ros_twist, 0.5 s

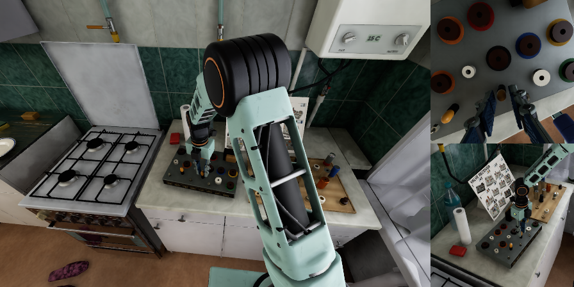R 463 245 95, 0 0 -100, -26 -97 0, 25. Base. Camera 2 143 711, 72 7 -69, 10 -100 0

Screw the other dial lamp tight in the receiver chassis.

twist: {linear: {x: -0.002, y: 0.000, z: 0.000}, angular: {x: 0.00, y: 0.00, z: 2.17}}
gripper: {position: 0.025}
cmd_vel: {linear: {x: 0.000, y: 0.000}, angular: {z: 0.000}}
